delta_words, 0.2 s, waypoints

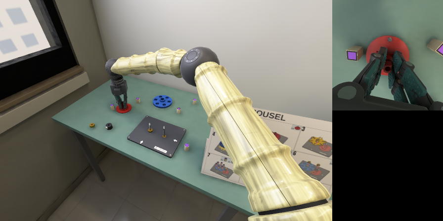R -257 576 734, 0 100 -1, 100 0 5, 15. Base. Head -3 41. Camera 612, 0 65 76, 100 0 0

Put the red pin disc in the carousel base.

R right 0 tipaway 0 close 7 B500500500
